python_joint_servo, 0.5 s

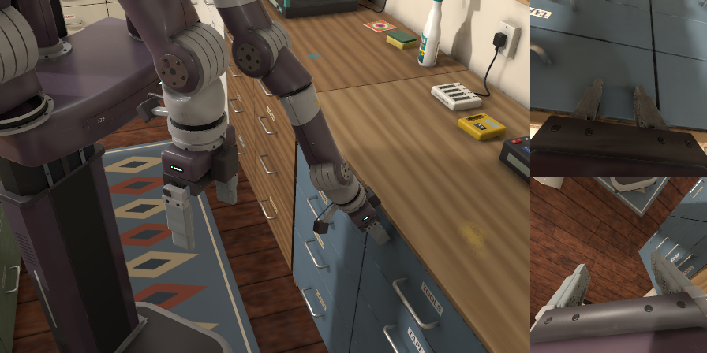R joints 0 12 31 102 0 36 0, 412 -190 436, 0 0 -100, 0 100 0, 94. L joints -3 74 62 17 -85 25 126, 542 260 105, 40 41 -82, -71 71 1, 48. Torso joints 877. Camera 733 -622 892, -38 71 -59, 88 47 0
right.servo_j([0.000, 0.202, 0.533, 1.781, -0.002, 0.627, 0.001])
right.gripper.move(0.094)
left.servo_j([-0.049, 1.290, 1.082, 0.295, -1.480, 0.441, 2.206])
left.gripper.move(0.048)
torso.move(0.877)

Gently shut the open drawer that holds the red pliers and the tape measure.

right.servo_j([0.001, 0.199, 0.533, 1.784, -0.002, 0.625, 0.001])
left.servo_j([-0.135, 1.019, 1.330, 0.377, -1.450, 0.439, 2.282])
